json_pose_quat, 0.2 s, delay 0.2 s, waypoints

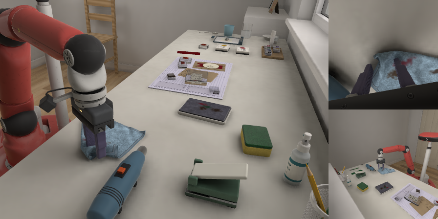R 513 179 762, -1 0 -100, -97 -22 1, 44. Camera 1025 84 1134, -78 42 -47, 45 89 3
{"arm": {"position": [0.513, 0.179, 0.762], "rotation": [0.001, 0.782, -0.623, -0.003], "gripper": 0.044}}

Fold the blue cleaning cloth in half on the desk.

{"arm": {"gripper": 0.047}}
